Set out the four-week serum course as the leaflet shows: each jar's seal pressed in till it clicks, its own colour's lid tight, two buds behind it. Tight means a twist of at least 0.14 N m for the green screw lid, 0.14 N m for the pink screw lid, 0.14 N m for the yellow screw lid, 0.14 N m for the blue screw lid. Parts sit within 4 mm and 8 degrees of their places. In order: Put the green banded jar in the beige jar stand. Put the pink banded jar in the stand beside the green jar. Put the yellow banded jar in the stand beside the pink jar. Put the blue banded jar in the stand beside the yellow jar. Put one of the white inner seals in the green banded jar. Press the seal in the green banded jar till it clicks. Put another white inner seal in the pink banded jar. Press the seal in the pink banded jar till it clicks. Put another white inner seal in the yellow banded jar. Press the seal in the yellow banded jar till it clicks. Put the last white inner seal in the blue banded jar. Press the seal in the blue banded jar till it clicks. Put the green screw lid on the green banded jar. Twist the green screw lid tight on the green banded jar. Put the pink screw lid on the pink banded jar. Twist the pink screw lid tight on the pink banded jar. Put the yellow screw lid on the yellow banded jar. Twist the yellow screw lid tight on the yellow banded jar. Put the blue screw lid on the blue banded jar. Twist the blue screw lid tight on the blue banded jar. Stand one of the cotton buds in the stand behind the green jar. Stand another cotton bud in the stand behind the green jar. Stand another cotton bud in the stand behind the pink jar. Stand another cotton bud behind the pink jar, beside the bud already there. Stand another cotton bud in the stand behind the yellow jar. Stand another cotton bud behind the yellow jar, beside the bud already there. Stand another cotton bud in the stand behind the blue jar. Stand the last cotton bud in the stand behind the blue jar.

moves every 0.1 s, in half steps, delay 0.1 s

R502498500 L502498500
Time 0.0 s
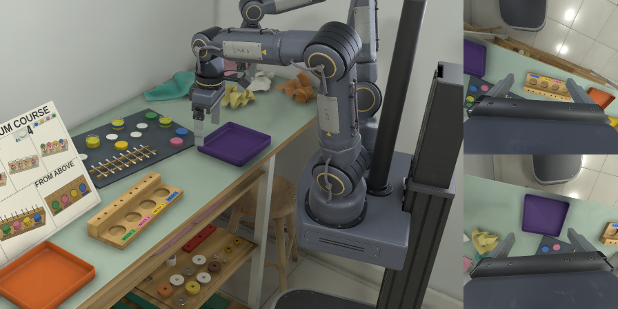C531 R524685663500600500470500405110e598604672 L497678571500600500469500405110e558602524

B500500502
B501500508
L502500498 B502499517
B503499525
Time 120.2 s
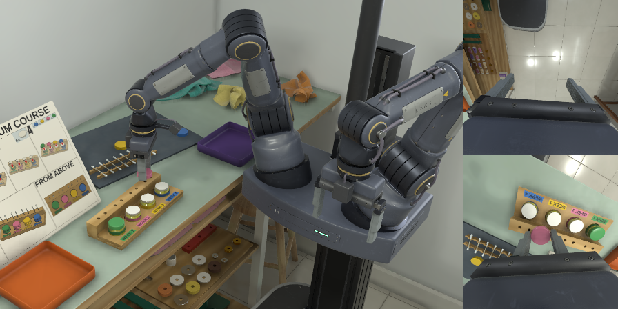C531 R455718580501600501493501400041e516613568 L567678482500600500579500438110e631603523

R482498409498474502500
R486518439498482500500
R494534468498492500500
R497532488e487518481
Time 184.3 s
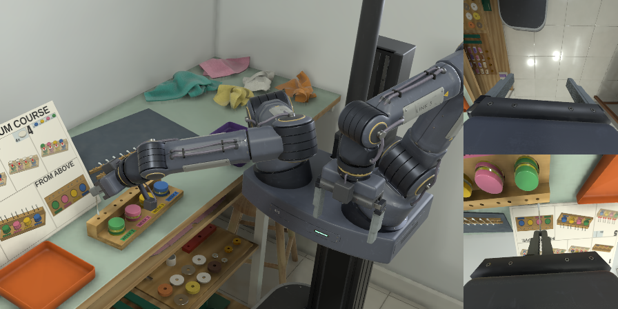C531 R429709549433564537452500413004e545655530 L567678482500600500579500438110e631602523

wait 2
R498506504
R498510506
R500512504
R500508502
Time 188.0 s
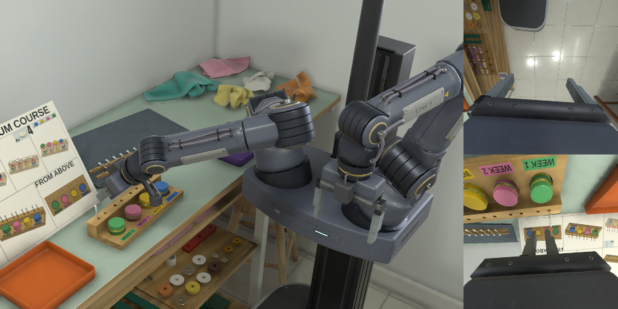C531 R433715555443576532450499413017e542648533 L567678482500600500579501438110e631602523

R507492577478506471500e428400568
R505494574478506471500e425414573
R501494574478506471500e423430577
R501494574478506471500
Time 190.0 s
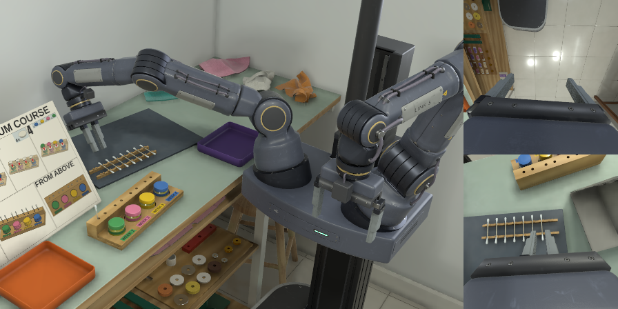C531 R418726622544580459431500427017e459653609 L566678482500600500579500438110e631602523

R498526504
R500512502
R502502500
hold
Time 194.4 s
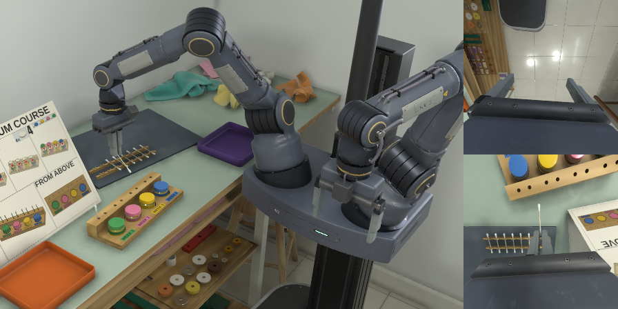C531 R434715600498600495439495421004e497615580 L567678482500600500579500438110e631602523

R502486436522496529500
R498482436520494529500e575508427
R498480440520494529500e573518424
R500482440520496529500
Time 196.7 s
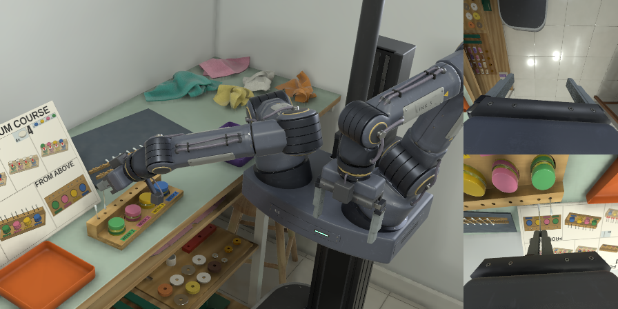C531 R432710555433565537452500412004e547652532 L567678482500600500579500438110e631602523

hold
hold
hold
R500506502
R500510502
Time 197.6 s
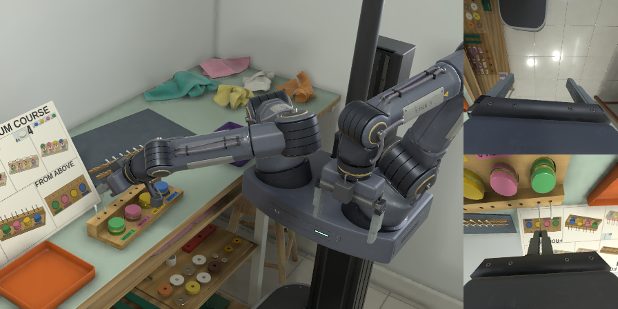C531 R432712555433565537452500412004e546653531 L567678482500600500579500438110e631602523

R500506502
R500506502
R500504502
hold
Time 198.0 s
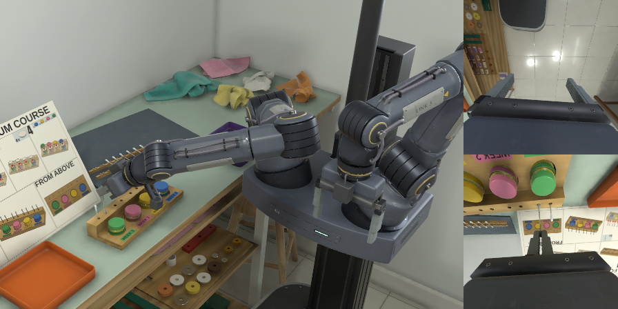C531 R432713555433565537452500412004e546654531 L567678482500600500579500438110e631602523

hold
hold
R500512504
R500524504500500498500
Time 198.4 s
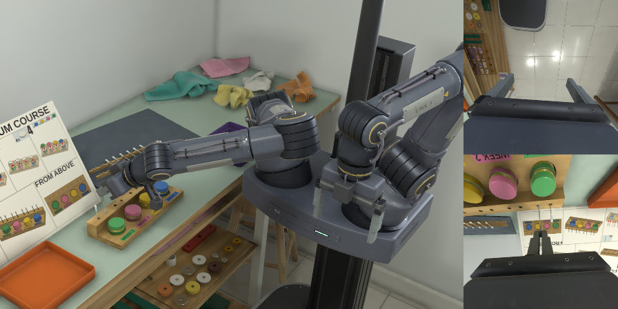C531 R432714555433565537452500412004e546654531 L567678482500600500579500438110e631602523

R498528506
R498526506500500498500
R500518504
R500510502
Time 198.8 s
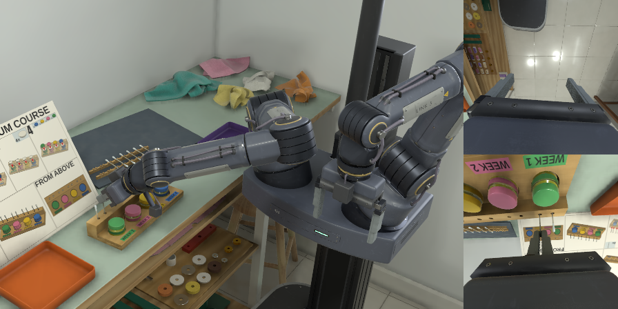C531 R431720556434566537452501413004e544656530 L567678482500600500579500438110e631602523

R500504502
hold
R500500502
hold
R500500502500500500514
R500498502500500500509
hold
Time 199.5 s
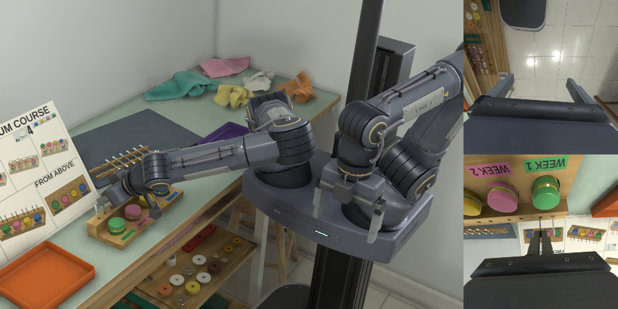C531 R431721555434566537452501413004e544657530 L567678482500600500579500438110e631602523

hold
R502498500
R508492497
R516484493
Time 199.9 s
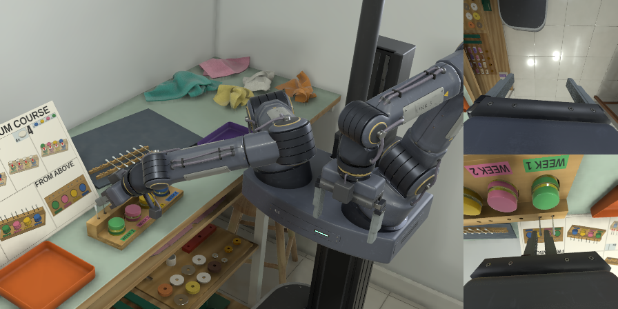C531 R431721555434566537452501413013e544657530 L567678482500600500579500438110e631602523

R525478492
R524478496498500498504e524494506
R517488517493502492500e499468512
R507500543487504483500
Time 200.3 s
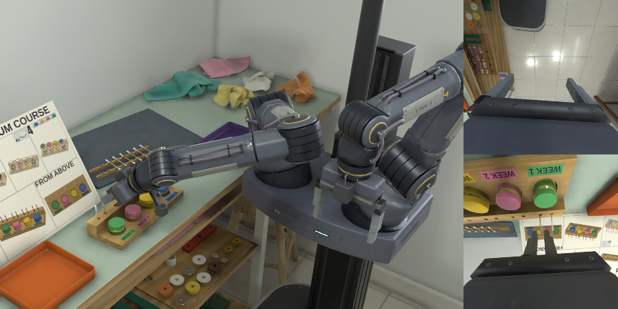C531 R436717553435566537452501412013e549655531 L567678482500600500579500438110e631602523

R506508561483504477500
R508512571480504471500
R509510573478506471500
R509508575478506471500
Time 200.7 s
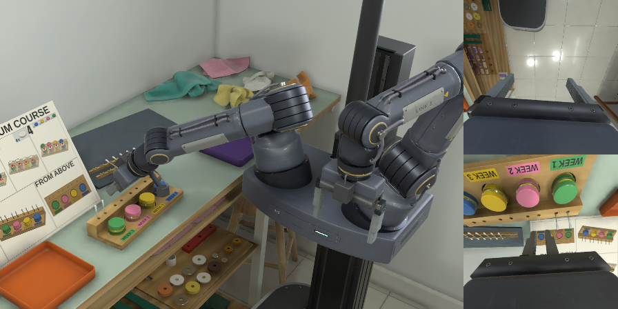C531 R438719567450582528449498414017e534632543 L567678482500600500579501438110e631603523

R511508575478506471500
R511508577478506469500
R507508573480504471500
R502508570478504471500
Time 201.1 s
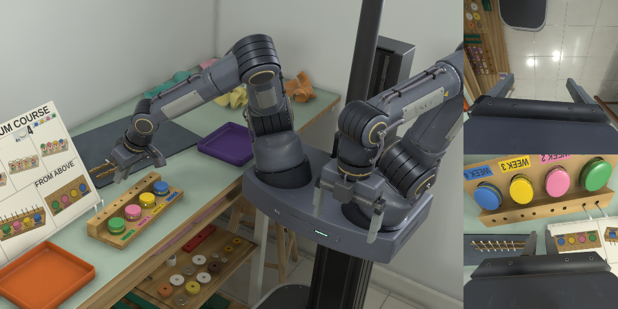C531 R440720581468593517445496417017e520619557 L567678482500600500579501438110e631603523

R500508564478506471500
R498508564478506469500e422496567
R492506566478506469500
R484504565480506471500
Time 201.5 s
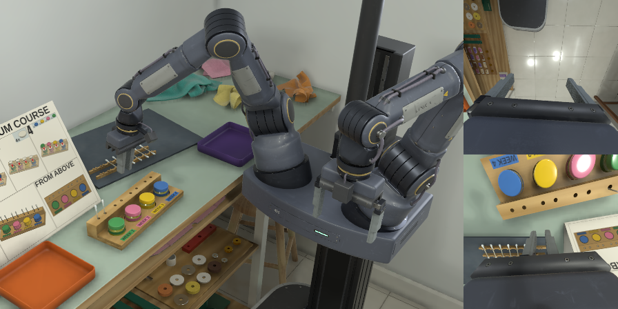C531 R440722595490600501441495420017e503614575 L567678482500600500579500438110e631602523

R478502563478506473500
R474500558478504471500
R468498556478504471500
R464500556478506471500
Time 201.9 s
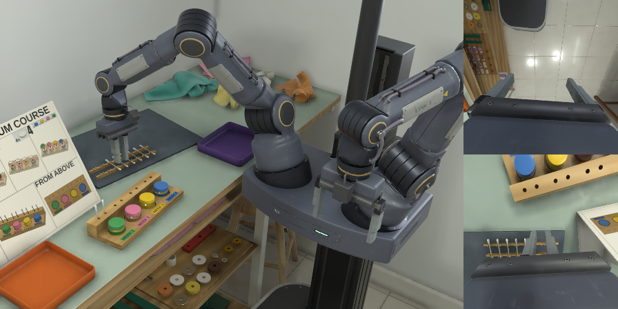C531 R435723608512598485437496423017e485620588 L567678482500600500579500438110e631602523

R463502554478506471500
R463504552478506471500
R465506550478506471500
R469512546480506473500
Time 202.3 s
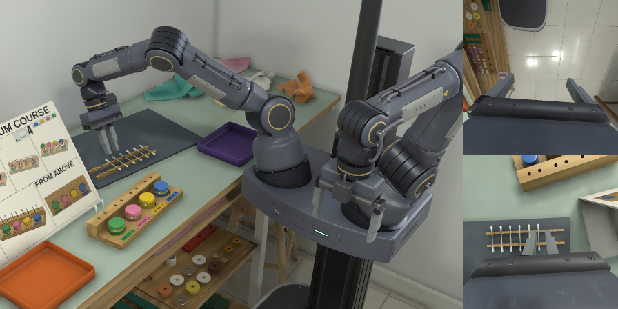C531 R427723619532589468433498426017e468637600 L567678482500600500579500438110e631602523

R480526533487504483500
R487538523493502492500
R496532508
R502520502
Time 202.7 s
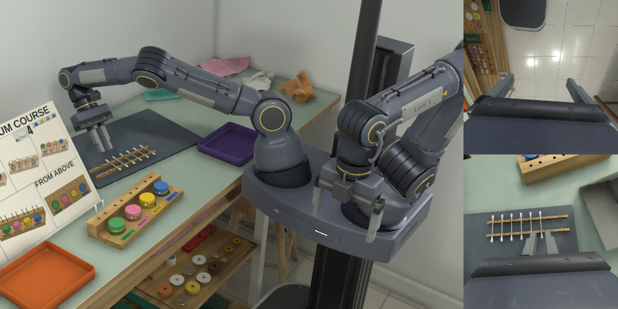C531 R421729627544580458431500428017e459655613 L566678482500600500579500438110e631602523

hold
hold
hold
hold
hold
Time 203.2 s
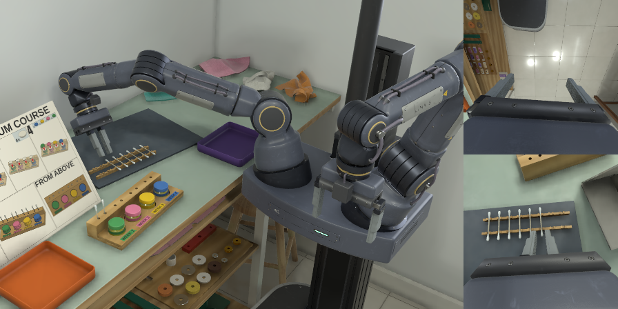C531 R421732627544580458431500428017e458656614 L567678482500600500579500438110e631602523

hold
R504496498
hold
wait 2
R502510498e497512492
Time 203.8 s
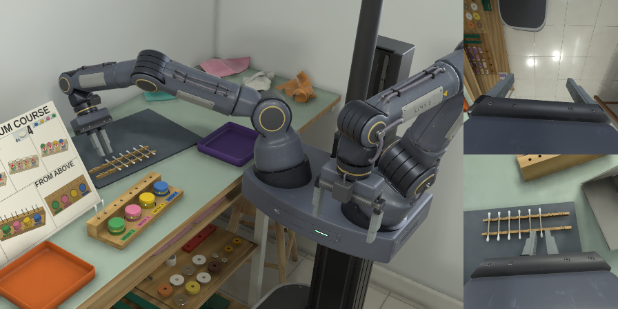C531 R422731627544580458431500428017e458656614 L567678482500600500579500438110e631602523

R502522496
R502524498
R504516502
R504510500
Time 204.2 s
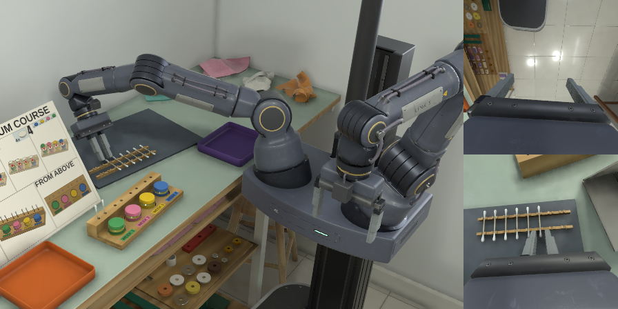C531 R421735627544580458431500428017e457659613 L566678482500600500579500438110e631602523

R502506498
R502504500
R502504500
R502502500502500500483
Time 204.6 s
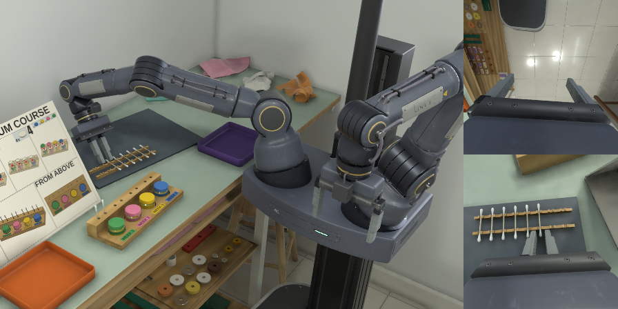C531 R422737627544579458431500428017e457660613 L567678482500600500579500438110e631602523

hold
hold
hold
hold
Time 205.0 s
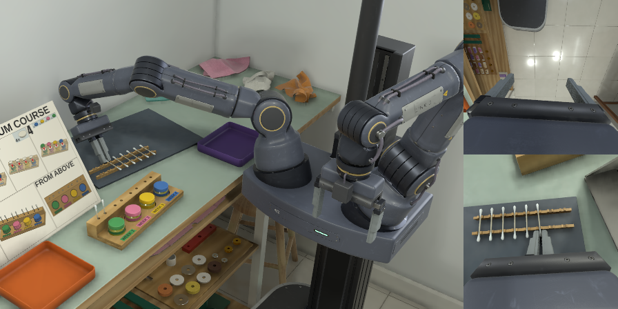C531 R421737626544580459431500428005e457660612 L567678482500600500579500438110e631602523

hold
R504500502
R502480502
R500456498
R503430490
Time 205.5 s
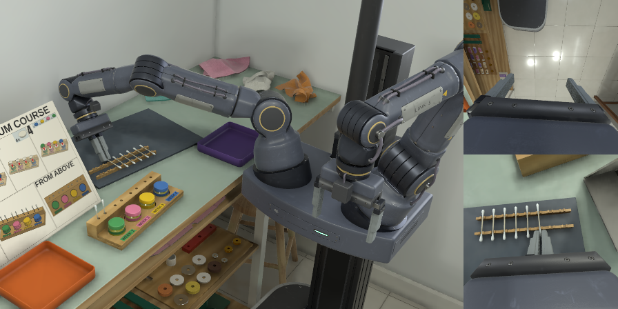C531 R421735627544580458431500428004e457659613 L566678482500600500579500438110e631602523

R505418484500500502500
R510434477507498510500
R512458471515496519500
R515474461518496525500
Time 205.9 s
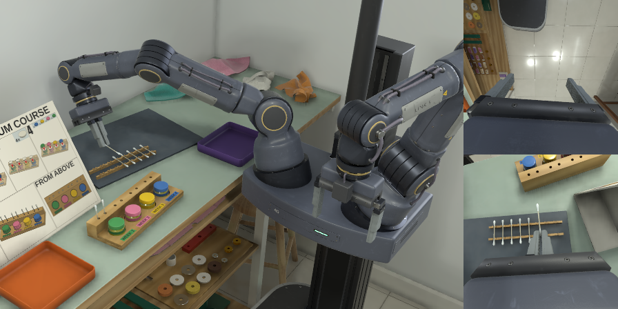C531 R422721622539584462431499427004e461647609 L567678482500600500579500438110e631602523

R515484459520494527500e554428433
R515488453522494529500e562430432
R517488451522494529500e568434440
R515488451520494529500e571438448
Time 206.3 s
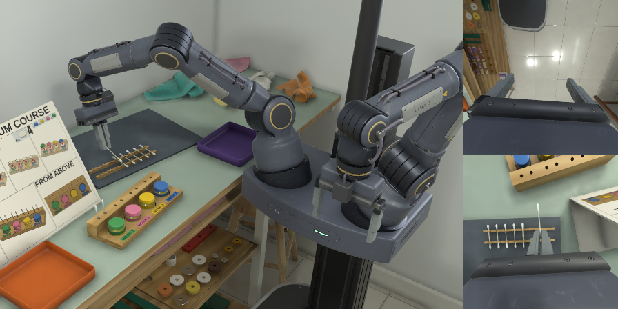C531 R425718613522595477435497424004e473631595 L567678482500600500579500438110e631602523

R513486451520496529500e573448453
R511484451520496529500e573456453
R511484449522494529500e575462453
R513484449522494529500e575470451
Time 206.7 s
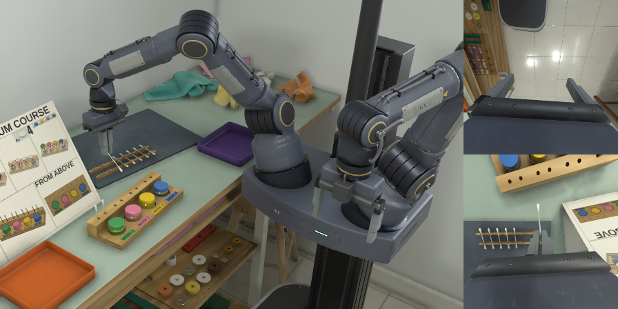C531 R427715600498600495439495421004e493617582 L567678482500600500579500438110e631602523

R513486451520496529500
R513486449520496529500
R513486451522496527500
R515486449522494527500
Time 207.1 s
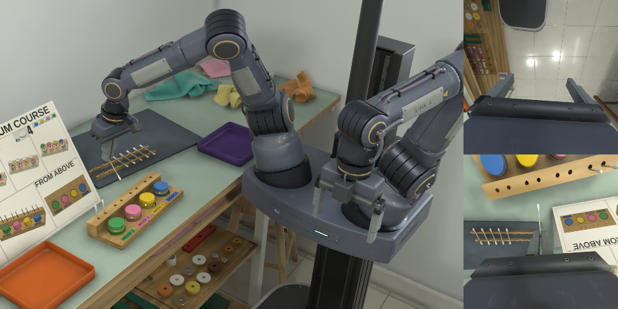C531 R430712589477597511443495418004e509614569 L567678482500600500579500438110e631602523

R518484445522494529500
R517482449520496529500
R517484453520496529500
R515486451520494529500
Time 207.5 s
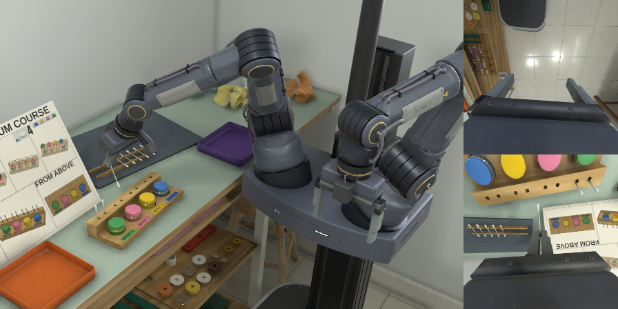C531 R433709579458588523446496416004e523618557 L567678482500600500579500438110e631602523

R513486449520494529500
R513486447522494529500
R513490453520496527500
R508506466515498521500
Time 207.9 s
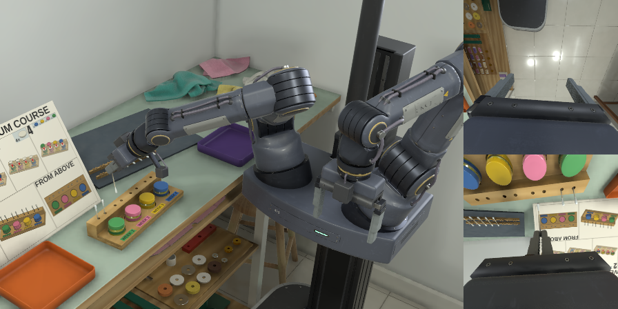C531 R436706568439572534451499413004e541633542 L567678482500600500579500438110e631602523

R503522480509498513500
R501524490
R500516498
hold
